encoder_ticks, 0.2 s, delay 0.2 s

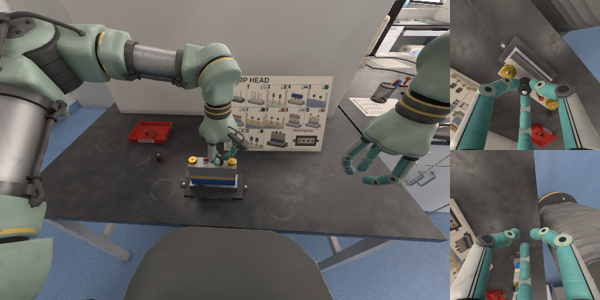R joints 111 62 -81 128 -114 133 60, 346 -290 1039, 0 0 -100, -77 64 0, 21, tips 0 -18 147, 16 10 146, -16 9 147. L joints 114 19 -102 108 -99 96 -144, 427 37 979, 0 0 -100, -95 33 0, 18, tips 0 17 146, 16 -9 146, -15 -8 146. Torso joints 295. Base. Head 3 45. Camera 106 3 1332, 70 4 -71, 5 -100 0
3311,2758,1121,3499,749,3558,2735,21,0,-18,147,16,10,146,-16,9,147,3341,2265,888,3274,921,3140,414,18,0,17,146,16,-9,146,-15,-8,146,295,0,0,2048,2082,2560

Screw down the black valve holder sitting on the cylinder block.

3311,2758,1121,3499,749,3558,2735,21,0,-18,147,16,10,146,-16,8,146,3341,2265,889,3272,921,3144,448,17,0,17,146,16,-9,146,-15,-7,146,295,0,0,2048,2082,2560
